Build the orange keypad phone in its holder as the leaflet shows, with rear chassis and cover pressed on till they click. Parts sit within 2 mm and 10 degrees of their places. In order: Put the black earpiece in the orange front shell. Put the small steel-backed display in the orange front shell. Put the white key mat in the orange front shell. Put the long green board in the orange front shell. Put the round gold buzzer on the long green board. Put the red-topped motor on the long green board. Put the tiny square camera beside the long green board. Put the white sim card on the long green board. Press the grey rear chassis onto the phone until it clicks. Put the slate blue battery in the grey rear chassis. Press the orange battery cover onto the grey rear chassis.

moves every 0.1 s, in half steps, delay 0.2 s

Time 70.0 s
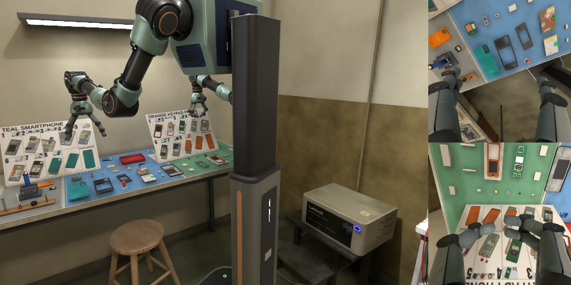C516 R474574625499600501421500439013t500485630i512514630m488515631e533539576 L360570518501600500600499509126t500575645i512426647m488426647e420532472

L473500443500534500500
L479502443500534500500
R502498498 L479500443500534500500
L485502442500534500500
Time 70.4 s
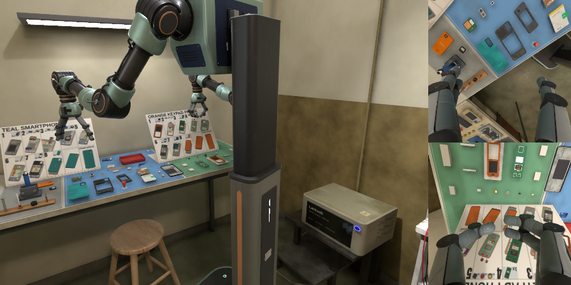C516 R474574625499600500421500439013t500485630i512514630m488515631e533539576 L353570506501600500598499481126t500575645i512426647m488426647e416531464

L486502437500534500500
L488502433500534500500
L489502429500534500500
L491502429500534500500
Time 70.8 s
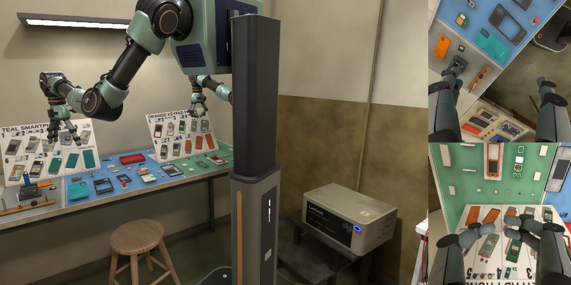C516 R474574625499600501421500439013t500485630i512514630m488515631e533539576 L349570494501600500591499458126t500575645i512426647m488426647e413530453

L493502430502532500500
L497500438500530500500
L498496448500526500500
L500496462500520500500
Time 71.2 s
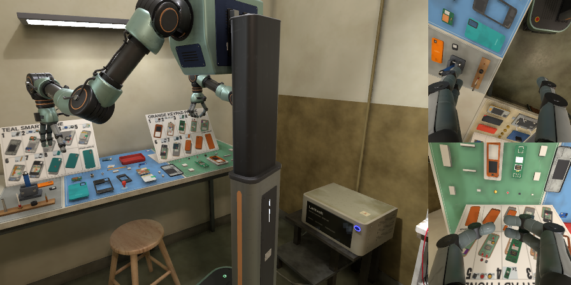C516 R474574625499600501421500439013t500485630i512514630m488515631e533539576 L347571481501600500580499440126t500575645i512426647m488426647e412528439

L500496472500514500500
hold
L501496496500502500500
hold
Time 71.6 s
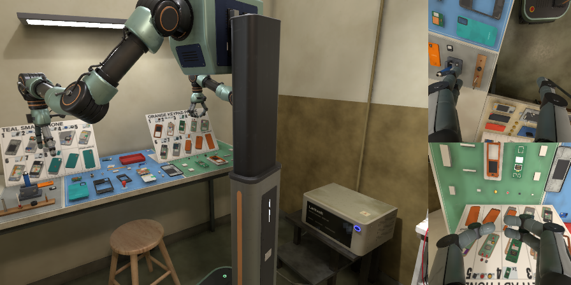C516 R474573625499600501421500439013t500485630i512514630m488515631e533539576 L346571472501600500569499428126t500575645i512426647m488426647e411525430

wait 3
L504496497
hold
hold
L504498499
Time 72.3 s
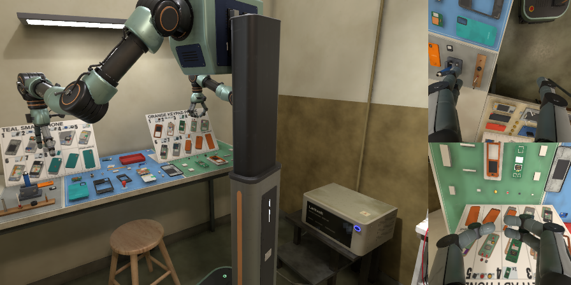C516 R474573625499600501421500439013t500485630i512514630m488515631e533539576 L346571472501600500569499428126t500575645i512426647m488426647e411525430

hold
B500500499
B503499492
B507497479
B512494464
B516491450
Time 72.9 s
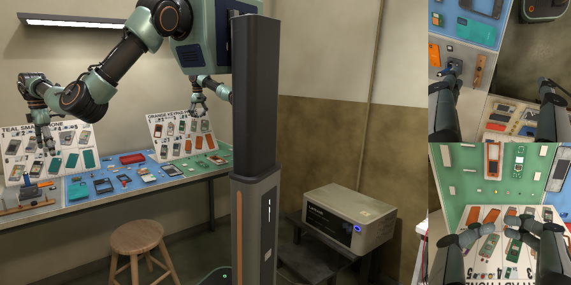C516 R474573625499600501421500439013t500485630i512514630m488515631e534539576 L346571473501600500569499427126t500575645i512426647m488426647e411525430

B520489439
B523487431
B525486425
B525486423
